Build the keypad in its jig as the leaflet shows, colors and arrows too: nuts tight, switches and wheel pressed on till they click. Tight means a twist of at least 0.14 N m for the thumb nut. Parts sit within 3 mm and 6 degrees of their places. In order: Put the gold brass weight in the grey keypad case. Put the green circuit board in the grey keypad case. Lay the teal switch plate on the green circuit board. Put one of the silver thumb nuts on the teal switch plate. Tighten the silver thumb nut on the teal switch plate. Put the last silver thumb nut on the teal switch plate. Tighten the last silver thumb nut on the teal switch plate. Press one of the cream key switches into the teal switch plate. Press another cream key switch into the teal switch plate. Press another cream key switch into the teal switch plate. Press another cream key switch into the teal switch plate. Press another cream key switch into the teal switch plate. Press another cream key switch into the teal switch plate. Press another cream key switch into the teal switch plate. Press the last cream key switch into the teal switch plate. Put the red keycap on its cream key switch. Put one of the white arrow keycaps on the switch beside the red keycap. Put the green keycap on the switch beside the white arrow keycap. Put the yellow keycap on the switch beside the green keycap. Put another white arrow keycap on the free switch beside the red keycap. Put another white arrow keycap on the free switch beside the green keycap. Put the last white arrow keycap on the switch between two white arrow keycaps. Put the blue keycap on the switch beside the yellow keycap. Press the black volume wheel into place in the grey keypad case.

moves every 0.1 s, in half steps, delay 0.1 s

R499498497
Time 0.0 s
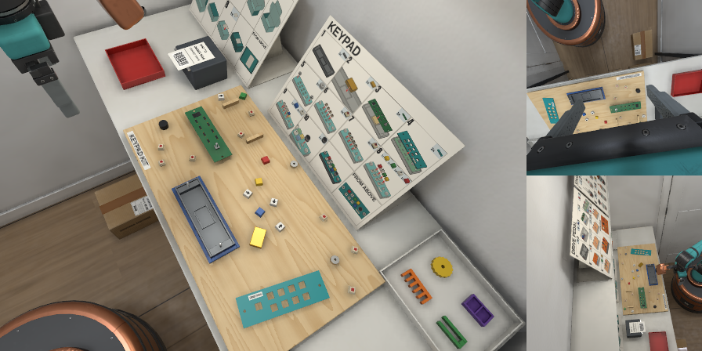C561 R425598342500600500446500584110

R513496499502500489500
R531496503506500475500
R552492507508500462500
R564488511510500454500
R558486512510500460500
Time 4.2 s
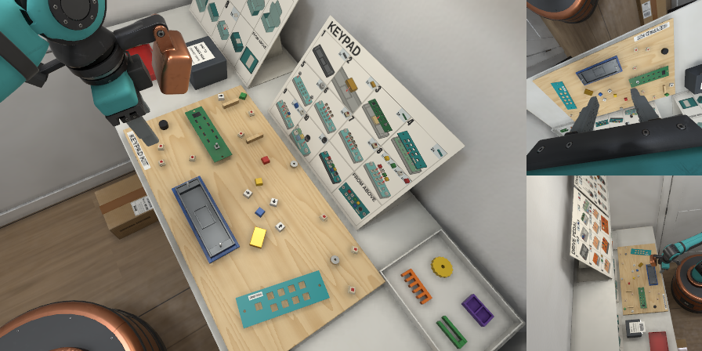C561 R463611330516599504468501595057

R610572439503538511500
R607576440501538511500
R599582442502538511500
R592590444500538510500
R589598446499536510500
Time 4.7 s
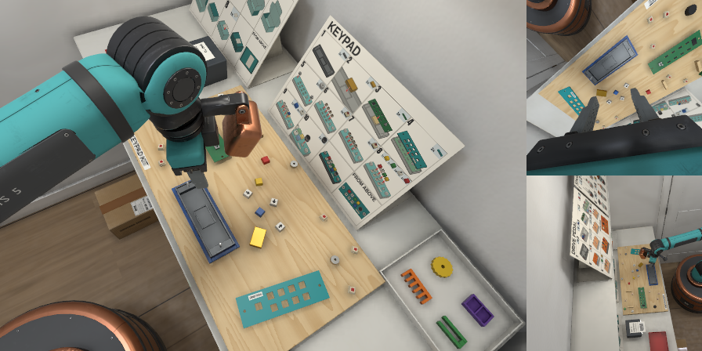C561 R485628318507600503494498600057

R585604447499536510500
R583612451498534510500
R576618455498534510500
R567624462499532506500
R556624469499528504500
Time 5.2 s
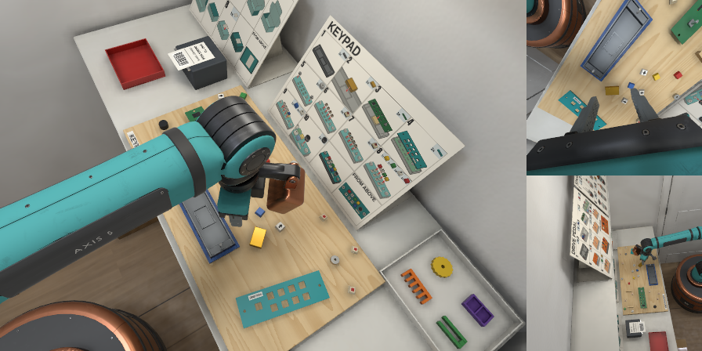C561 R500647310501600501515499599057

R542606474500522500500
R527582482500514500500
R516550488
hold
hold
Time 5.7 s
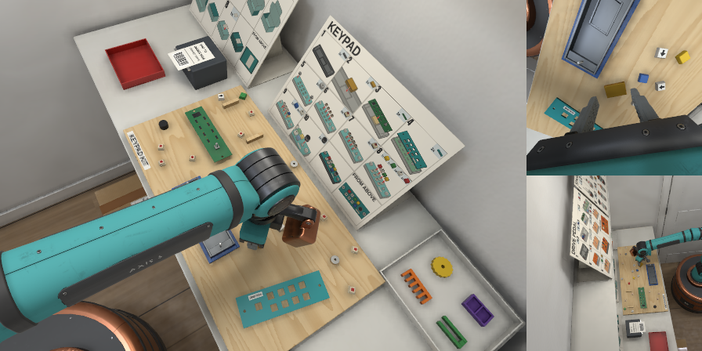C561 R507665306500600501527499596057

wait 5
R498498501
hold
hold
R499514504
R502530506
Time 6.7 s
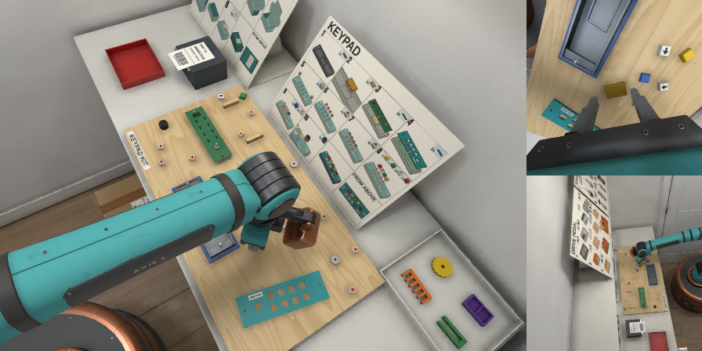C561 R507665306500600501527499596057

R504542507
R503544503
R502530501
R500516500
hold
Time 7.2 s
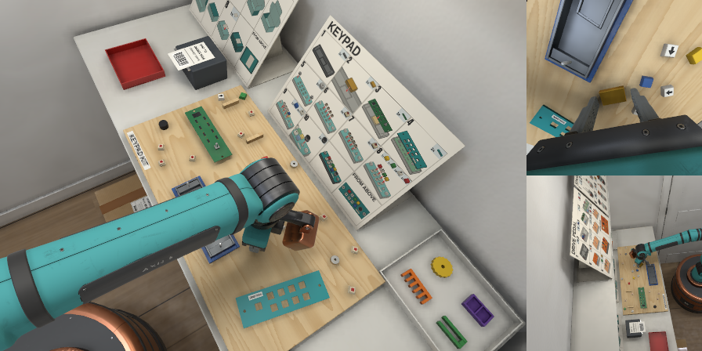C561 R508673307500600501527499596057

hold
hold
R498498499500502500460
R498498499500502500460
R498498499500500500460
R498498499500500500490
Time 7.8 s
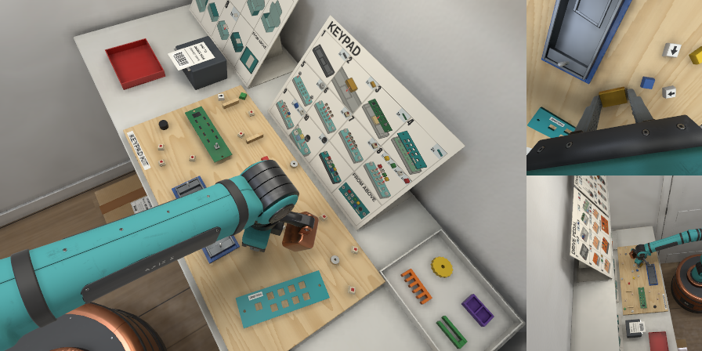C561 R508673307500600501528499596043

R498494499500500500490
R498480501500500500490
R494462502500496500500
R470446513500478500500
R442440523500454500500
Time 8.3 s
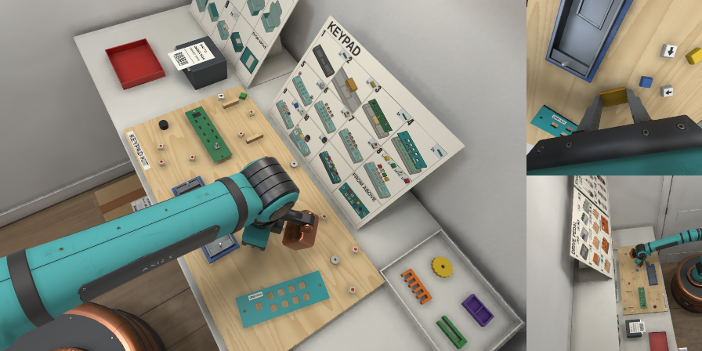C561 R506668308500600501523499597043

R408450536500428498500
R384466542500410500500
R370484546500402500500
R368500544500406500500
R387510534502424500500
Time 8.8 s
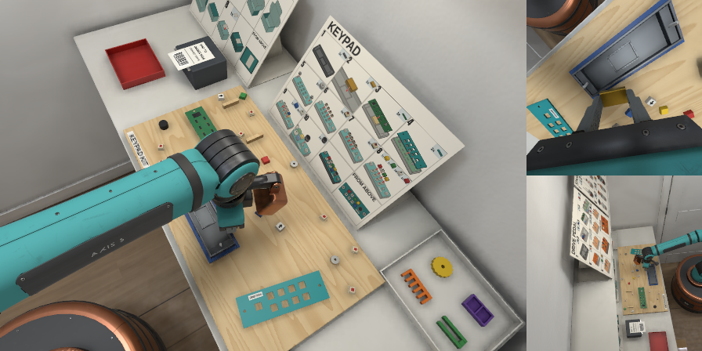C561 R487663315501600500471500596043

R413516524502448501500
R446514514501470503500
hold
hold
hold
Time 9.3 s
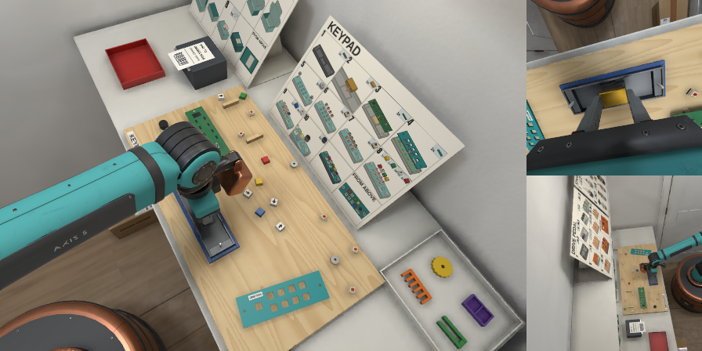C561 R476666319500600500450500586043

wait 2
R501506498
R504516498
R505524496
R503526495
R503524495501500498500
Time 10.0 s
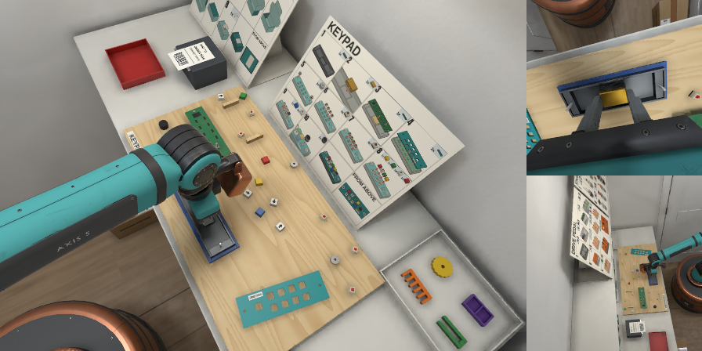C561 R476669318499600500450500586043

R502520497
hold
hold
hold
hold
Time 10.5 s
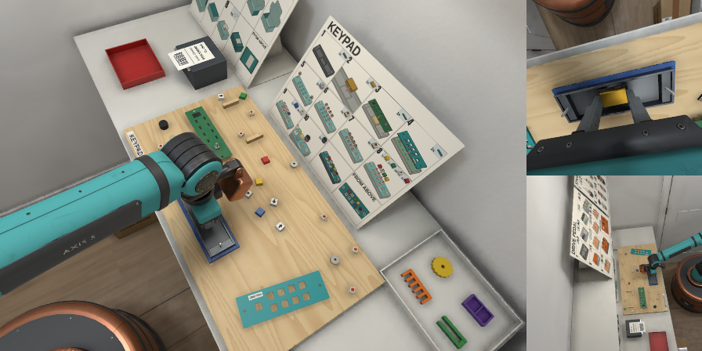C561 R477672318500600501450499586043

hold
hold
R499498497
hold
hold
R499500497500500500514
R499500497500500500509
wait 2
R498486499
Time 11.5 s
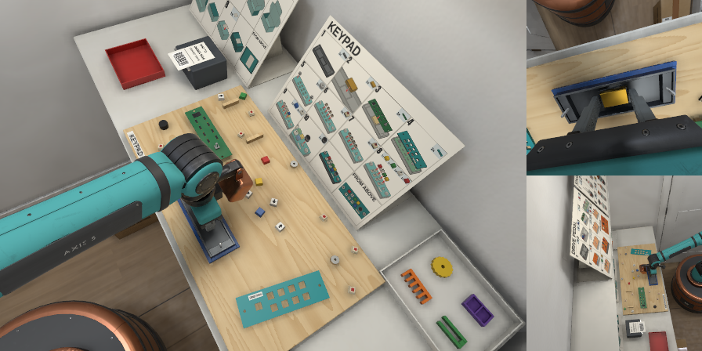C561 R477672318500600501450499586052

R499468497
R501446510
R502426532
R504428568
R505446603
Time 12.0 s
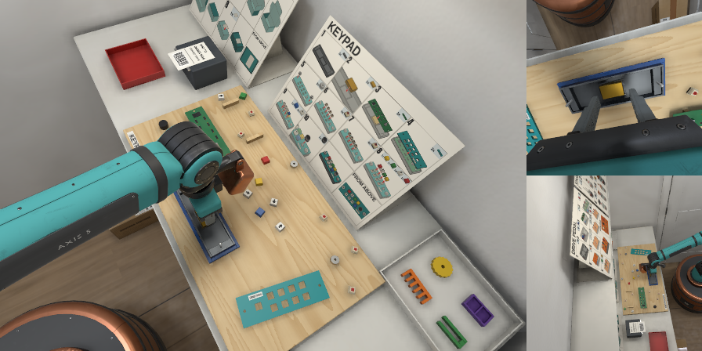C561 R477662324500600501450499586052

R505472629
R508490644
R511500650500500500474
R513504652
R511508639
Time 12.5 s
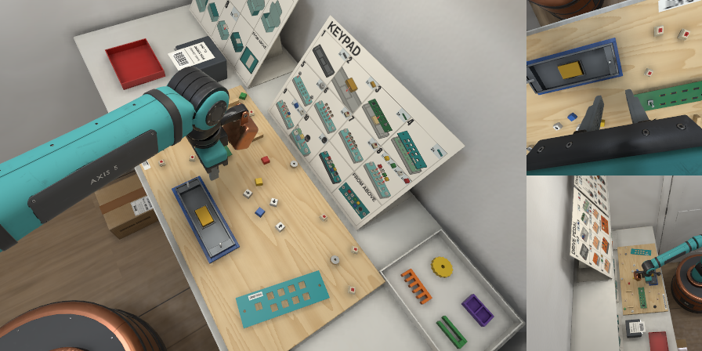C561 R479660348500600500450500586026

R509514612
R505514575
R502510540
hold
hold
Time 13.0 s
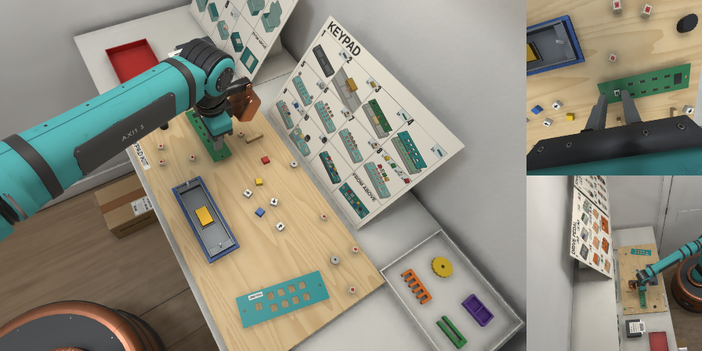C561 R480663364500600500450500586026

hold
hold
R502514501
R503528502
R504540505
R505542503
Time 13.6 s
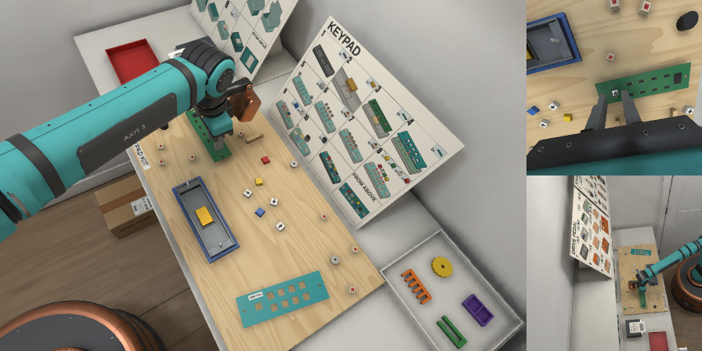C561 R481665364500600500450500586026

R502530501
R501516498
hold
hold
hold
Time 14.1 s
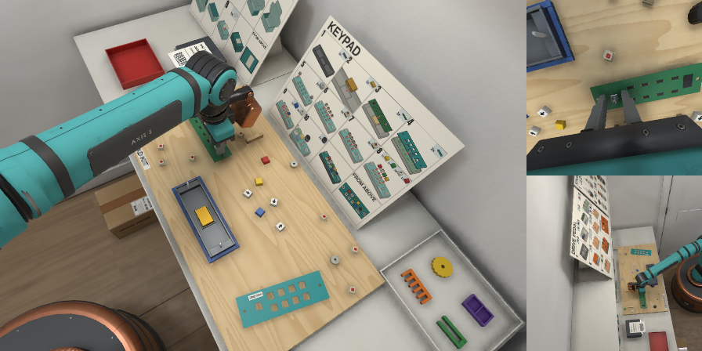C561 R481670365500600500450500586026

hold
hold
R499496497
hold
hold
R499496497500500500474
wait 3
R499492497
R500482496
